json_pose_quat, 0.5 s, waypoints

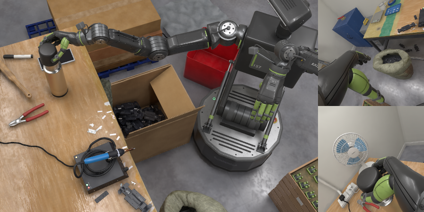R 479 -846 1036, 81 -40 -42, -44 -90 -1, 66, tips 15 7 125, 20 88 126, 4 89 125, -13 88 122, -28 85 109. L 426 -20 1106, 0 0 -100, -100 0 0, 96, tips 15 12 123, 21 -106 124, 4 -106 125, -13 -107 122, -28 -104 102. Camera 1244 -156 2335, -48 -13 -87, -36 93 5
{"right": {"position": [0.479, -0.846, 1.036], "rotation": [0.118, 0.821, -0.193, 0.523], "gripper": 0.066, "thumb": [0.015, 0.007, 0.125], "index": [0.020, 0.088, 0.126], "middle": [0.004, 0.089, 0.125], "ring": [-0.013, 0.088, 0.122], "little": [-0.028, 0.085, 0.109]}, "left": {"position": [0.426, -0.020, 1.106], "rotation": [0.000, -0.707, 0.707, 0.001], "gripper": 0.096, "thumb": [0.015, 0.012, 0.123], "index": [0.021, -0.106, 0.124], "middle": [0.004, -0.106, 0.125], "ring": [-0.013, -0.107, 0.122], "little": [-0.028, -0.104, 0.102]}}

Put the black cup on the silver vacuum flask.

{"right": {"position": [0.480, -0.845, 0.999], "gripper": 0.052, "thumb": [0.015, 0.026, 0.123], "index": [0.020, 0.079, 0.126], "middle": [0.004, 0.084, 0.125], "ring": [-0.012, 0.086, 0.122]}, "left": {"rotation": [0.000, -0.707, 0.707, 0.000]}}
